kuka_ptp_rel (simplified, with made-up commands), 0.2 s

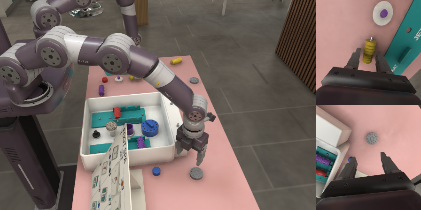R joints 17 63 16 53 0 48 118, 566 -346 914, 0 0 -100, 71 -71 0, 70. L joints 21 68 4 100 1 8 -17, 417 326 815, 0 0 -100, -9 100 0, 46. Torso joints 805. Base. Camera 383 -887 1637, 10 75 -66, 99 -13 0

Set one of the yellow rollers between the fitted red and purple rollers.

L: PTP_REL {A1 0.06, A2 1.19, A3 0.15, A4 -1.05, A5 0.03, A6 -0.29, A7 -0.10}
